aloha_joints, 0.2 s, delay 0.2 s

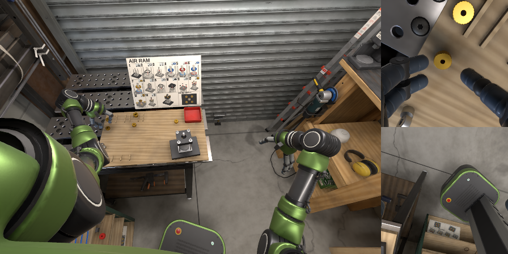R joints 8 5 120 31 -97 139, 500 -223 181, 0 0 -100, -71 -70 0, 126, tips 0 -75 146, 12 74 147, -12 74 147. L joints 52 35 57 40 -94 87, 496 637 69, 0 0 -100, 73 -68 0, 34, tips 0 26 145, 12 -25 146, -12 -25 146. Torso joints 816. Base. Camera 102 23 859, 53 16 -83, 29 -96 0
[0.909, 0.604, 0.999, 0.697, -1.649, 1.526, 0.27, 0.000, 0.026, 0.145, 0.012, -0.025, 0.146, -0.012, -0.025, 0.146, 0.145, 0.088, 2.102, 0.544, -1.700, 2.425, 1.00, 0.000, -0.075, 0.146, 0.012, 0.074, 0.147, -0.012, 0.074, 0.147, 0.816, 0.000, 0.000, 0.000]

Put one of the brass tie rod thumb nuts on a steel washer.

[0.911, 0.601, 0.933, 0.699, -1.598, 1.469, 0.27, 0.000, 0.026, 0.146, 0.012, -0.025, 0.146, -0.012, -0.025, 0.146, 0.144, 0.088, 2.102, 0.544, -1.700, 2.425, 1.00, 0.000, -0.075, 0.146, 0.012, 0.074, 0.147, -0.012, 0.074, 0.147, 0.816, 0.000, 0.000, 0.000]
